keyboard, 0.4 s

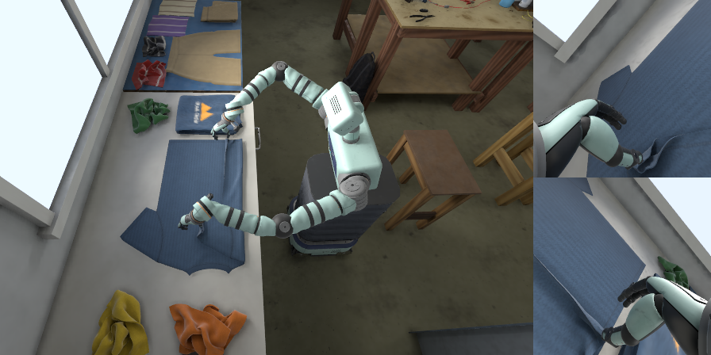R -162 1070 907, 14 99 1, -99 14 -6, 46, tips 12 10 104, 18 69 105, 3 69 105. L -241 1071 422, 11 99 1, 99 -11 6, 46, tips 12 -10 105, 18 -68 106, 4 -69 105. Base. Camera 1932, 5 85 53, 100 -6 0

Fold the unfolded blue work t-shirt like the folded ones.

R> a10 r28 k1 j6 L> a13 r29 w1 j4 x1
